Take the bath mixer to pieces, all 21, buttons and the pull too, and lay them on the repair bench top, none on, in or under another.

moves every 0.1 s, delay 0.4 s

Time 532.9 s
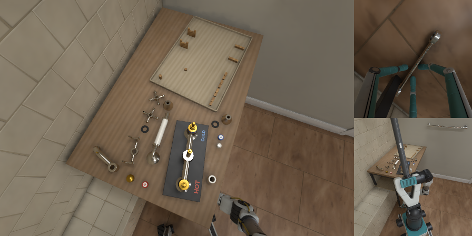C570 R498857231477597500502500400030t500479700i519511700m481511699e582730213

Rt500505500i496498500m504498500
Rt500505500i496498500m504498500
Rt500505500i496498500m504498500
Rt500505500i496497500m504498500
Rt500505500i496497500m504498500
Rt500505500i496497500m503498500
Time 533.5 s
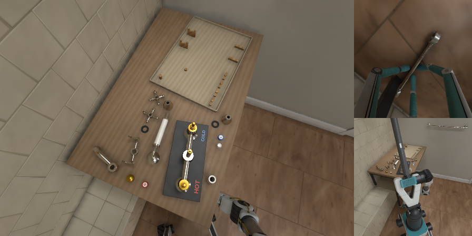C570 R498857231477597500502500400020t500484699i514508699m486509699e582730213

Rt500500499i500499500m504497500
Rt500502499i498498499m501499500
Rt500515494i483490492m515490493
Rt500527488i468481483m529482484
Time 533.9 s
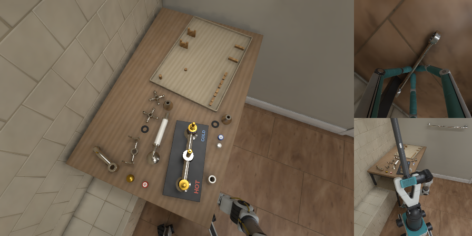C570 R498857231477597500502500400010t500490700i510506700m490506699e582730213

Rt500535483i463476477m536477477
Ri467476479
R500496499m534476478
R501491498i468475478m535477477
